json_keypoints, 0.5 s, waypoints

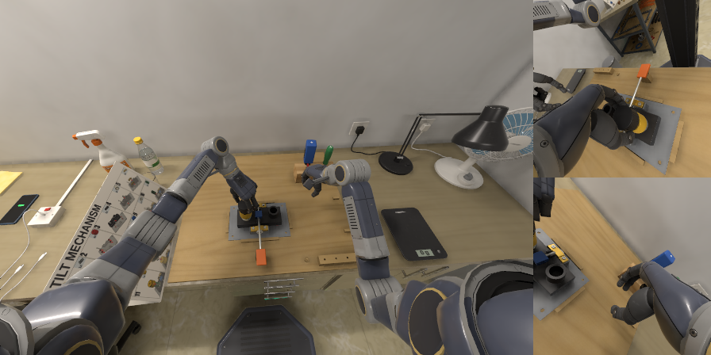R 525 -200 184, 0 0 -100, 96 28 0, 37, tips 15 21 124, 24 73 125, 6 73 125, -10 41 66, -21 39 60. L 498 49 142, 0 0 -100, 66 75 0, 48, tips 15 -15 124, 24 -78 126, 6 -78 126, -10 -43 56, -22 -42 51. Base. Head -4 50. Camera 112 -6 758, 64 -5 -77, -7 -100 0
{"right": {"points": [524.4, -200.2, 304.3, 497.2, -207.8, 184.2, 552.2, -191.6, 184.5], "thumb": [14.9, 20.8, 124.2], "index": [23.5, 73.0, 124.9], "middle": [6.4, 73.2, 125.2], "ring": [-9.9, 40.7, 66.3], "little": [-21.5, 39.1, 59.8]}, "left": {"points": [498.8, 49.0, 262.4, 521.0, 74.9, 142.4, 475.8, 23.7, 142.4], "thumb": [15.0, -14.7, 124.2], "index": [23.9, -77.9, 125.5], "middle": [6.3, -78.1, 125.6], "ring": [-9.8, -42.9, 55.9], "little": [-22.0, -42.0, 50.6]}, "base": [0.0, 0.0, 0.000], "head": [-0.074, 0.871]}

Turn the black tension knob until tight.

{"right": {"points": [523.4, -200.1, 305.0, 496.1, -207.8, 184.9, 551.6, -191.5, 185.1], "thumb": [14.3, 21.4, 124.3], "index": [23.5, 73.0, 125.0], "middle": [5.9, 73.6, 125.2], "ring": [-9.9, 40.7, 66.5], "little": [-21.3, 39.1, 59.8]}, "left": {"points": [498.4, 49.3, 264.4, 488.3, 86.3, 144.4, 508.5, 12.3, 144.4], "thumb": [14.8, -10.5, 124.2], "index": [23.9, -82.5, 125.5], "middle": [6.3, -82.6, 125.6], "ring": [-9.7, -39.1, 64.0], "little": [-20.9, -38.8, 58.2]}, "base": [0.1, 0.1, 0.000], "head": [-0.067, 0.871]}
